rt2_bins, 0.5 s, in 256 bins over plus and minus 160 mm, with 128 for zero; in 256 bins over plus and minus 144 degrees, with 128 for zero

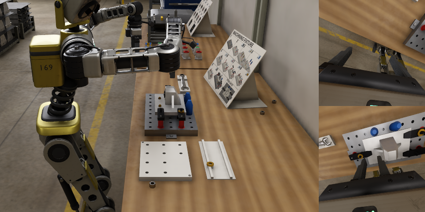R 433 5 168, 0 0 -100, -19 -98 0, 32. L 322 322 181, 0 0 -100, 0 -100 0, 110. Base. Camera 58 -1453 690, 20 89 -41, 98 -21 2

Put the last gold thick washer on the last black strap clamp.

0 131 32 130 128 128 128 181 128 128 128 128 128 128 0 128 128 128
